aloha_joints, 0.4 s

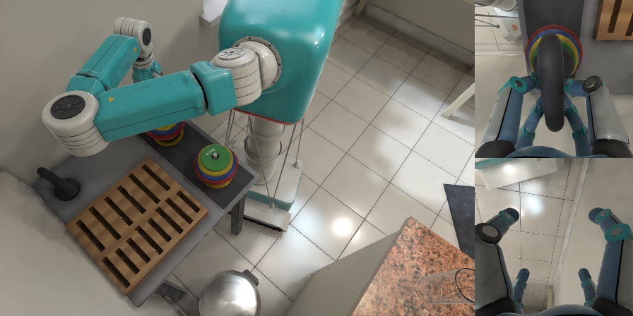R joints -15 53 -42 119 25 -70 106, 152 -333 668, 0 0 -100, 53 -85 0, 109, tips 0 -61 123, 61 0 123, 0 62 124, -61 0 123. L joints 74 62 -73 132 -94 84 -163, 333 207 974, 0 0 -100, -39 92 0, 16, tips 0 15 120, 16 0 121, 0 -15 120, -14 0 120. Torso joints 487. Base. Camera -93 686 1670, 14 -45 -88, -94 -33 2
[1.291, 1.090, -1.277, 2.297, -1.640, 1.469, -2.840, 0.13, 0.000, 0.015, 0.120, 0.016, 0.000, 0.121, 0.000, -0.015, 0.120, -0.014, 0.000, 0.120, -0.267, 0.922, -0.739, 2.082, 0.432, -1.217, 1.844, 0.87, 0.000, -0.061, 0.123, 0.061, 0.000, 0.123, 0.000, 0.062, 0.124, -0.061, 0.000, 0.123, 0.487, 0.000, 0.000, 0.000]

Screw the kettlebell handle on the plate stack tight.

[1.302, 1.092, -1.268, 2.299, -1.625, 1.476, -2.837, 0.23, 0.000, 0.028, 0.122, 0.026, 0.000, 0.121, 0.000, -0.026, 0.122, -0.026, 0.000, 0.122, -0.268, 0.922, -0.739, 2.080, 0.432, -1.214, 1.844, 0.86, 0.000, -0.061, 0.123, 0.061, 0.000, 0.123, 0.000, 0.061, 0.124, -0.061, 0.000, 0.123, 0.488, 0.000, 0.000, 0.000]
